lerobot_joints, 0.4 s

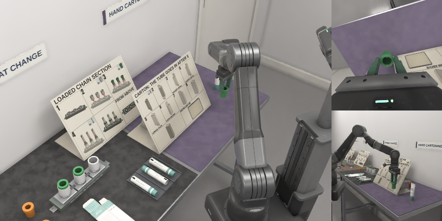R joints 104 50 61 0 69 -36, -150 -588 135, 0 -1 -100, 92 38 0, 40. Torso joints 501. Base. Camera 669 663 1307, -28 -69 -67, -93 37 2
{"j1.pos": 103.6, "j2.pos": 49.9, "j3.pos": 60.7, "j4.pos": -0.1, "j5.pos": 68.9, "j6.pos": -36.0, "grip.pos": 37, "t1.pos": 500.5, "forward.pos": 0.0, "left.pos": 0.0, "turn_left.pos": 0.0}

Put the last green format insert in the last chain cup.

{"j1.pos": 95.8, "j2.pos": 41.3, "j3.pos": 75.5, "j4.pos": 0.0, "j5.pos": 63.1, "j6.pos": -27.5, "grip.pos": 28, "t1.pos": 500.6, "forward.pos": 0.0, "left.pos": 0.0, "turn_left.pos": 0.0}
